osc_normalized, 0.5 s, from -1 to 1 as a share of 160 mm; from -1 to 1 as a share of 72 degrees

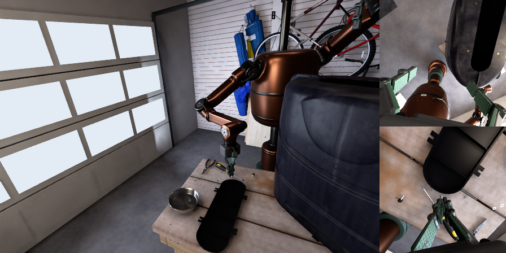R 326 -516 996, -1 0 -100, 16 -99 0, 3. L 510 -15 1671, 0 0 -100, 0 -100 0, 138. Camera 1146 -848 1656, -91 14 -38, 19 98 -10

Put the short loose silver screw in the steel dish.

[0.109, -0.364, 0.254, 0.000, 0.000, 0.000, 1.00, 0.000, 0.000, 0.000, 0.000, 0.000, 0.000, -1.00]
